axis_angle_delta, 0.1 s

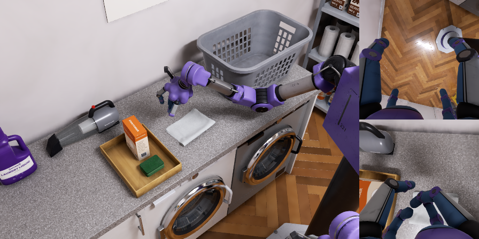R 689 -534 148, 35 -36 -86, -89 15 -43, 20, tips 0 -28 179, -16 0 147, 0 12 177, -34 0 132. L 444 405 257, 0 0 -100, 0 -100 0, 195, tips 0 110 179, 110 0 179, 0 -110 179, -110 0 179. Camera 886 667 1266, -14 -69 -71, -97 23 -3

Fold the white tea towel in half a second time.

right position: -0.1 0.6 2.0; rotation: -0.23 -0.97 0.00 1.5; gripper: 1.3; thumb: 0.0 2.4 0.0; index: 4.8 0.0 -1.3; middle: 0.0 2.2 -4.5; ring: 0.0 0.0 0.1
left position: 0.0 0.0 0.0
